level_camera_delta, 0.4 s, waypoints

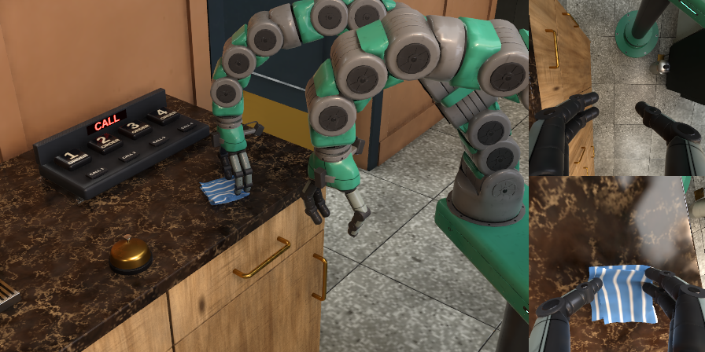R -85 888 1416, 3 100 -5, 46 -5 -88, 57, tips 0 -29 145, 12 47 146, -12 44 147. L 116 705 986, 9 99 10, 74 0 -67, 50, tips 0 35 146, 12 -33 146, -12 -33 147. Camera 907, -1 53 85, 100 1 0

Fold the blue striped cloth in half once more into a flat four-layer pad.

R494478500489500495507t500496501i500503500m500505500 L500500500500500500501t500500500i500500500m500499500
